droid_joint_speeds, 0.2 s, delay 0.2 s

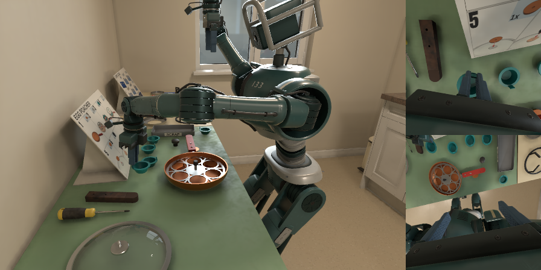R joints 149 38 -87 100 -32 115 -102, 247 -148 459, 0 0 -100, 0 -100 0, 110. L joints 100 13 -108 71 -79 72 -147, 560 40 86, 11 -5 -99, -39 -92 0, 13. Torso joints 379. Base. Camera 420 859 514, -13 -91 -38, -99 14 0

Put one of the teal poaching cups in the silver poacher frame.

[0.00, 0.00, 0.00, 0.00, 0.00, 0.00, 0.00, 0.00, 0.28, 0.11, 0.02, 0.74, -0.01, 0.08, 1.01, 1.00, 0.000, 0.000, 0.000, 0.00]
